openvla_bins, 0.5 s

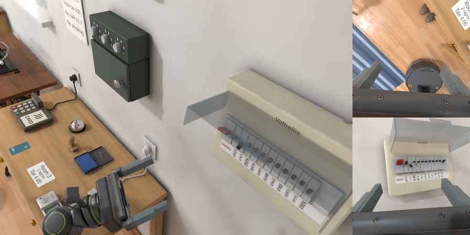R -45 138 599, 91 -41 5, 32 63 -71, 110. L -824 74 934, -7 77 64, 99 10 -2, 110. Camera 1801, 6 -77 -64

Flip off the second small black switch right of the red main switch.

128 127 129 128 128 128 255 128 128 128 128 128 128 255
